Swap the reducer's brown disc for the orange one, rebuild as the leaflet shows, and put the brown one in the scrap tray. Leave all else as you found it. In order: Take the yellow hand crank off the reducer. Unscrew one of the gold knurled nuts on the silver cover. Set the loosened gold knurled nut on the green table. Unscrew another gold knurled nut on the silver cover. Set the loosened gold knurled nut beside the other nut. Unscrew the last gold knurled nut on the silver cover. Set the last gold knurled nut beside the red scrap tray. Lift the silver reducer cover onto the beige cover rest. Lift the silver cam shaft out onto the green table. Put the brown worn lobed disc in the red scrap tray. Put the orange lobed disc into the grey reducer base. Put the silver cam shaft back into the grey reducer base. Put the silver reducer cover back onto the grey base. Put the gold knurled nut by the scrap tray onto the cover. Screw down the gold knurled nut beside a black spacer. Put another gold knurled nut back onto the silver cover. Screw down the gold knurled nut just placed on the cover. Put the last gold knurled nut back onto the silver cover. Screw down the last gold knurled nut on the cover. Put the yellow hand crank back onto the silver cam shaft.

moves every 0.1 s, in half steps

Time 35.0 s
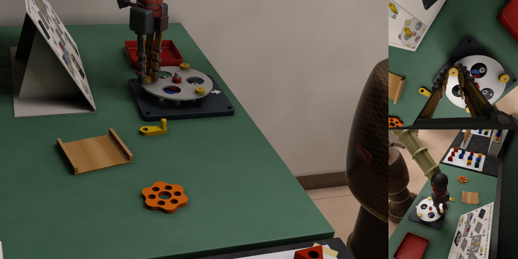C531 R483654572500600499547501588023e573528564

R504494500500480500500
R502494498502540500500
R502496498502588500500
R502496498500610500500
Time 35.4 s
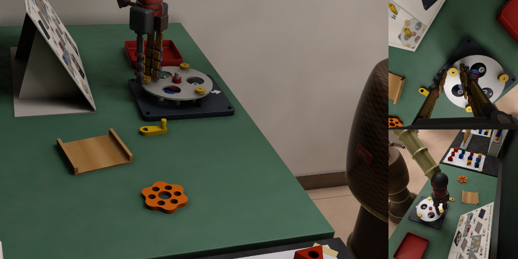C531 R484654572500600500563500578034e573528563

R502496498500614500500
R502496498500614500500
R502496498500614502500
R504496500500614502500
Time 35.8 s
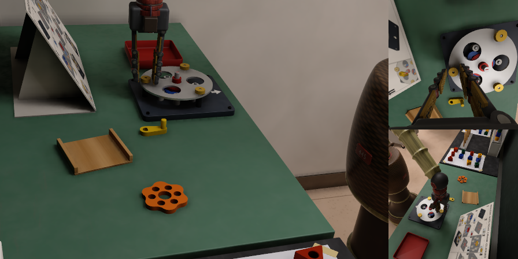C531 R483654572500600500600500507034e573528563

R504496500500614500500
R502496498500614500500
R502496498500614500500
R502496498500614500500
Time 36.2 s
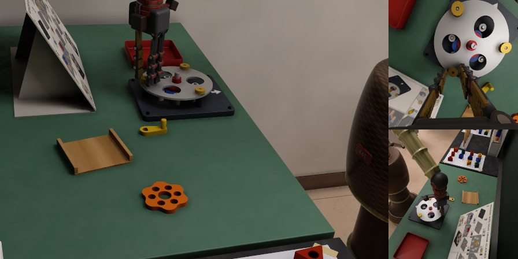C531 R484654572500600500573500432034e573528563

R502496500500614500500
R502496500500614500500
R504496498500614500500
R504496498500614500500
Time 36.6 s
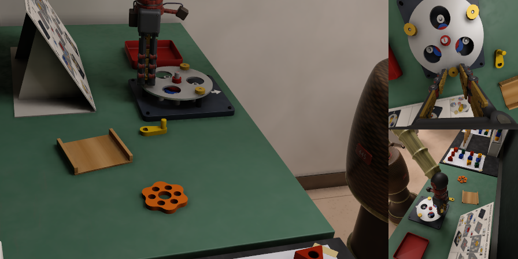C531 R483654572500600500500500400034e573528563

R504496498500614500500
R502496498500614500500
R502496498500614500500
R502496498500614500500
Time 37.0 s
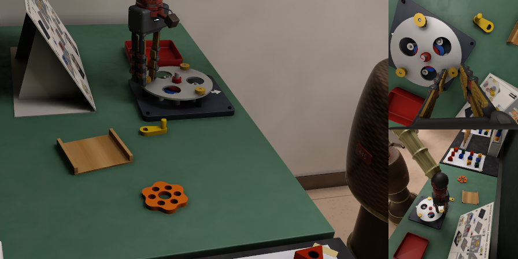C531 R484654572500600500426500432034e573529563

R504496500500614502500
R504496500500614502500
R504496498500614500500
R502494498500614500500
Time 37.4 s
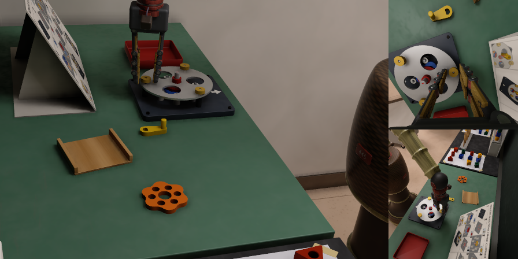C531 R484654572500600500400500508034e573528563

R502496498500614500500
R502496498500614500500
R502496498500614500481
R502496498500614500500
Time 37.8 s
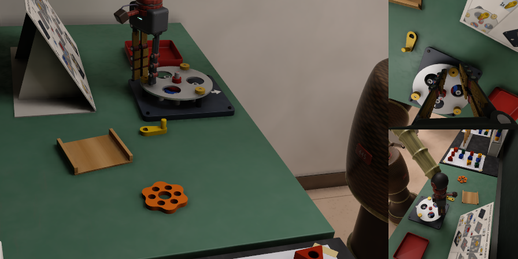C531 R484654572501600500438501579034e573529563

R502496500500606500500
R504496500502568500500
hold
hold
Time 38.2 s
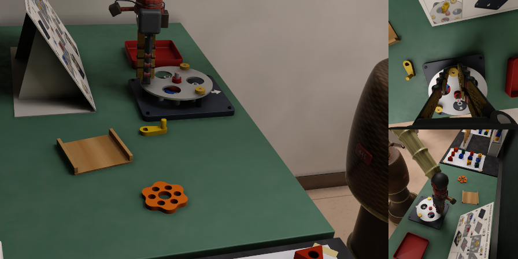C531 R484654572501600500484500599024e573529563

R502496498500500502500
hold
hold
R502496498500454500500
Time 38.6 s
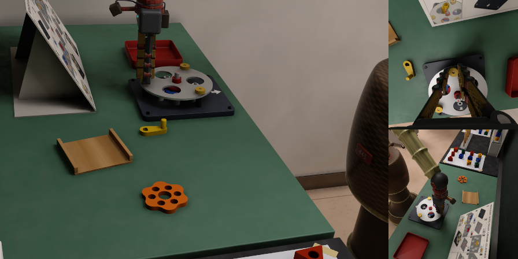C531 R484654572500600500484500599023e573528563

R502496500500408500500
R502496500500386500500
R502496498500386500500
R502496498500386500500
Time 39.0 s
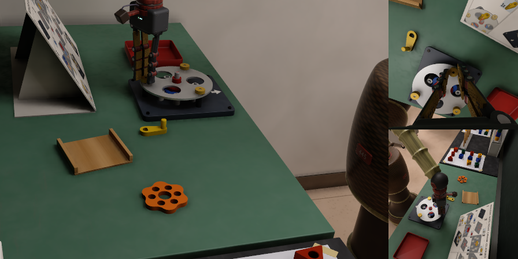C531 R484654572500600500423500563023e573529563

R502496498500386500500
R502496498500386500500
R502496498500386500500
R502496498500386500500
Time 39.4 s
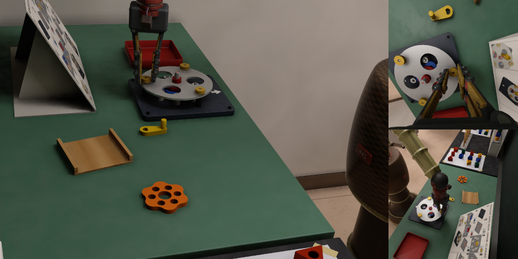C531 R484654572500600500401500486023e573529563

R502496498500386500500
R502496498500386500490
R502496498500386500500
R502496498500386500500
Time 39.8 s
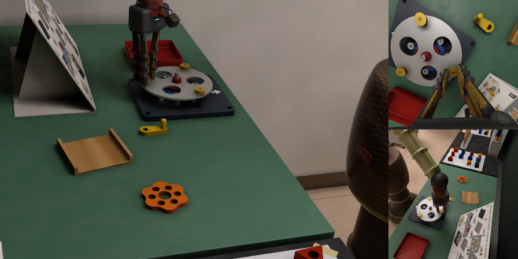C531 R484654572500600500434500425023e573528563

R502496498500386500500
R502496498500386500500
R504496498500386500500
R504496498500386500500
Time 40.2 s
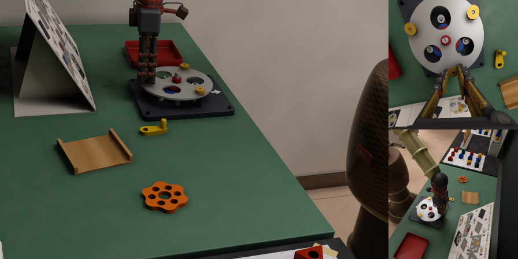C531 R483654572500600500521500402023e573528563

R504496498500386500500
R504496498500386500500
R504496498500386500500
R504496498500386500500
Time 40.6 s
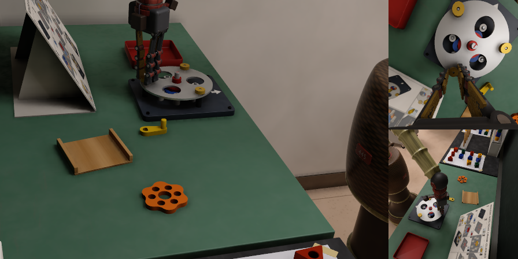C531 R483654572500600500586500449023e573528563

R504496498500386500500
R504496498500386500500
R504496498502386500500
R504498498500386500500
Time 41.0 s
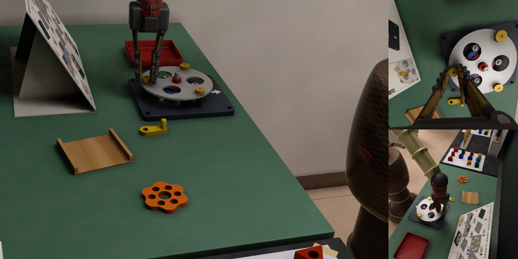C531 R483654572500600500596500528023e573528563

R502498498500386500500
R504498500500386500500
R502496498500394500500
R502494498500432500500
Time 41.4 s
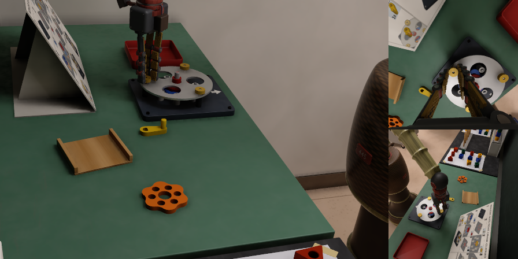C531 R484654572500600500546500589023e573529563

R502492498500472500500
R502490500
R502488500
hold
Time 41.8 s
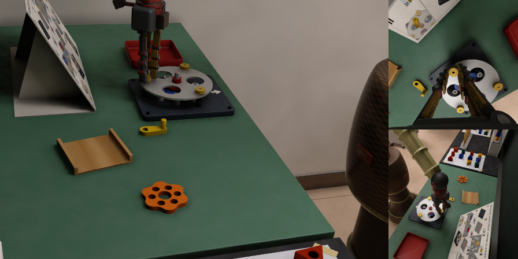C531 R484653572501600500535500594023e573528563

hold
Re488498499
hold
R504496498
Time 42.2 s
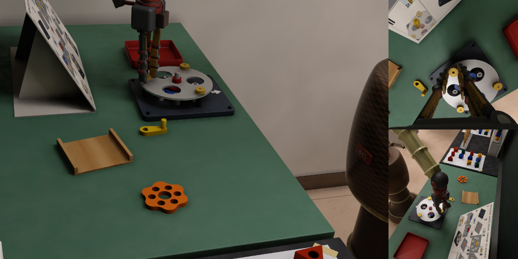C531 R483653572500600500535500594023e573527563

hold
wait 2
R504486498
R504474498500502500500
R512460495500512500500
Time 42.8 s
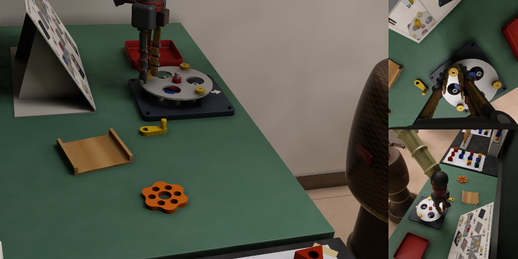C531 R484651572500600500536500593023e574526563

R525456490500524500500
R546466480500546502500
R567484470500570500500
R588494461500592498500
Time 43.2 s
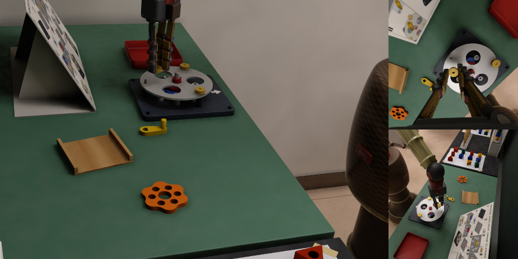C531 R492645568499600499564501577023e581517561

R600494456500604498500
R606496453500612498500
R608496453500614498500
R606496453498614498500
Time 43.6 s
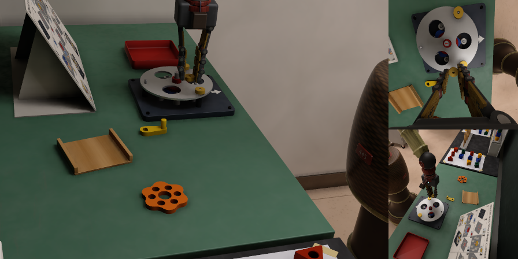C531 R513645559499600500600501510023e594507556

R604496455498612500500
R596498460498602498500
R583504465500588498500
R558522475500564498500
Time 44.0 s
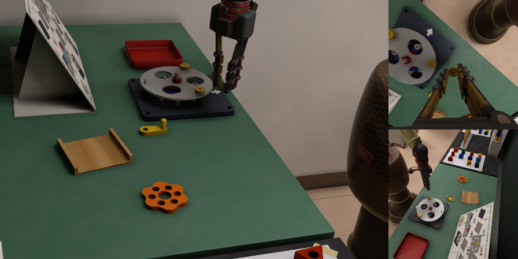C531 R533645551499600500581501441023e606499553

R538544483498542498500
R519568494498522498500
R508582499
R504574500
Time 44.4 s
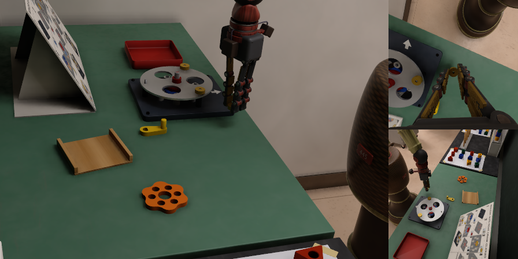C531 R538659548501600500567500426023e600505551

R502554500
R502532500
R504518500500500502517
R502506500
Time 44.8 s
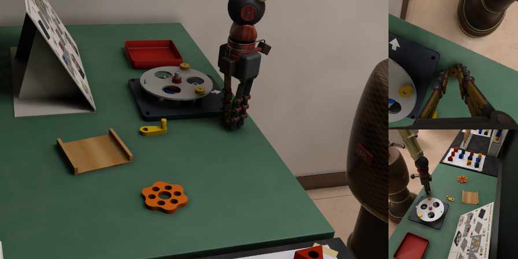C531 R538668548500600500567500426023e595510551

R502500500
hold
hold
hold
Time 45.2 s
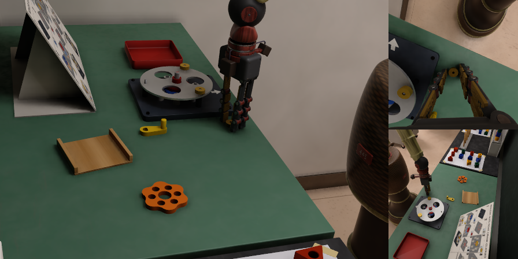C531 R538668548500600500567500426038e595510551

hold
hold
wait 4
R502486500
R502470500
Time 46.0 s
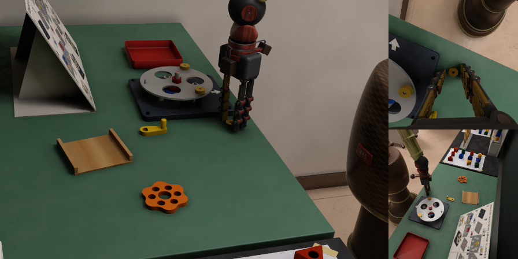C531 R538667548500600500567500426040e595510551

R502444500
R502424500
R500414500500502500500
R500418502500508500500
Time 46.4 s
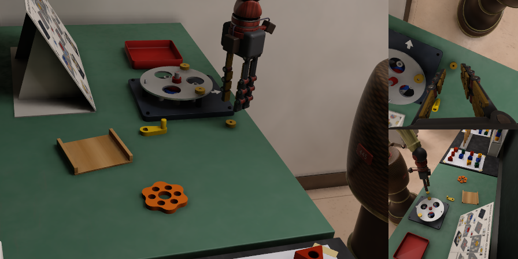C531 R538652548499600500566501425040e604502552

R496436506500522500500
R489458509500540500500
R483480513500566498500
R478494518500588498500
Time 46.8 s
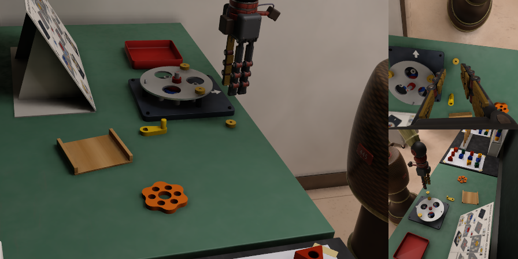C531 R535644550500600500535500406040e608498552

R476498522500604500500
R472496524500610502500
R474496524500614500500
R474496522500614500500
